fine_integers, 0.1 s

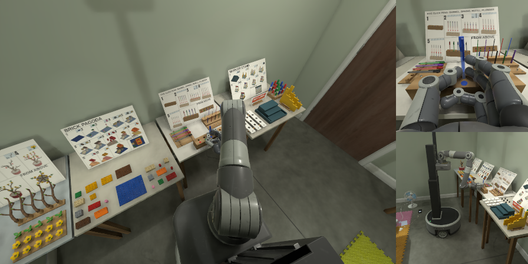R 596 -175 856, 98 18 -4, 17 -98 -10, 4, tips 0 -11 175, 30 14 178, 0 17 179, -30 -26 119. Base. Head -20 52. Camera 11 131 1715, 58 -21 -78, -34 -94 0
59613,-17500,85581,-21373,-810,-20290,415,0,-1064,17454,3034,1435,17777,0,1680,17908,-3034,-2605,11887,0,0,0,-3499,9027

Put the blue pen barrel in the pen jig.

59620,-17505,85271,-21360,-802,-20306,0,0,-634,17241,3034,1308,17729,0,1053,17727,-3034,-2509,11970,1,0,0,-3499,9027
